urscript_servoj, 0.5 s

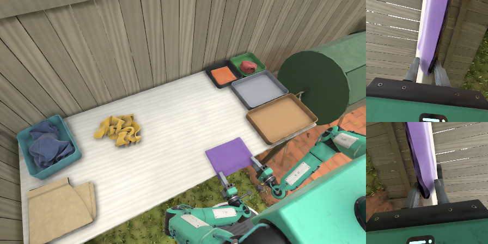R joints 31 37 -121 94 -65 -95 43, 369 -206 -4, 99 7 -10, 11 0 99, 32. L joints 28 14 -117 84 -57 -99 31, 370 7 -3, 99 -7 -11, -11 0 -99, 32. Torso joints 805. Base. Camera 181 355 1067, 47 -25 -85, -44 -90 2
servoj([0.5347, 0.6490, -2.1109, 1.6425, -1.1320, -1.6560, 0.7476]) # right
rq_move(181) # right
servoj([0.4919, 0.2363, -2.0465, 1.4739, -0.9881, -1.7193, 0.5365]) # left
rq_move(181) # left
set_torso([0.805])
set_base([0.000, 0.000, 0.0000])

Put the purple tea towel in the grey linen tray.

servoj([0.5321, 0.6699, -2.1034, 1.6825, -1.1578, -1.6702, 0.7229]) # right
rq_move(216) # right
servoj([0.4741, 0.2580, -2.0136, 1.5119, -1.0348, -1.7196, 0.4934]) # left
rq_move(215) # left
